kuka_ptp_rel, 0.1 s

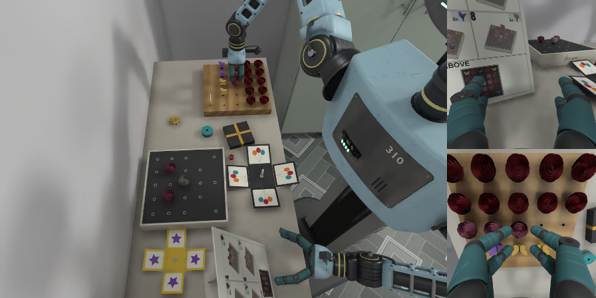R joints 28 123 -94 102 129 -31 -116, 119 -616 858, 1 1 -100, 34 94 2, 28, tips 18 -22 131, 19 22 131, -19 22 131, -19 -22 131. L joints -47 30 -30 117 -146 -14 -125, 274 63 816, 80 -54 -26, -56 -83 0, 112, tips 19 66 131, 19 -66 131, -19 -66 131, -19 66 131. Torso joints 730. Base. Camera 483 142 1642, -20 -49 -85, -92 39 -1

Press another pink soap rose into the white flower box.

R: PTP_REL {A1 0.08, A2 -0.34, A3 -0.25, A4 -0.22, A5 -0.02, A6 0.22, A7 -0.03}
R: GRIP(28.1)
